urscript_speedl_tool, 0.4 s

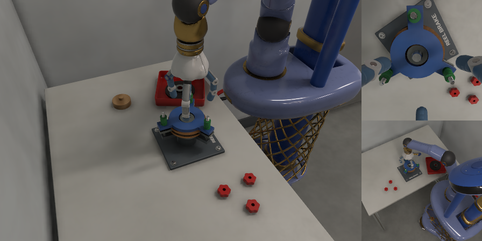R 16 478 575, 0 100 0, 77 0 -63, 95, tips 0 -53 147, 50 29 147, -49 28 147. Camera 647, -1 69 73, 100 1 0

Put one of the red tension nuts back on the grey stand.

speedl(in_tool([-0.088, 0.194, -0.003, 0.00, 0.00, 0.00]), a=5)
rq_move(132)
set_thumb([0.000, 0.014, 0.000])
set_index([-0.031, -0.019, 0.000])
set_middle([0.033, -0.018, 0.000])
